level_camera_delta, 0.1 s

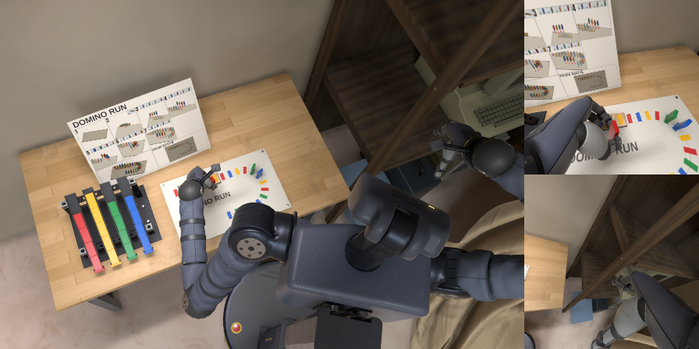R 514 884 446, 0 100 0, 19 0 98, 96, tips 15 -12 123, 21 106 124, 4 106 125, -13 107 122, -28 104 102. L -48 1375 540, 51 86 7, 53 -25 -81, 9, tips 15 -30 124, 15 -65 125, 6 -45 63, -10 -43 56, -22 -42 51. Base. Camera 1470, 8 92 39, 100 -9 0

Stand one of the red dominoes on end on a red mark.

R500500500t500500500 L543510546511517493491t501489497i502510498m500500500r500500500l501501501 B500500500
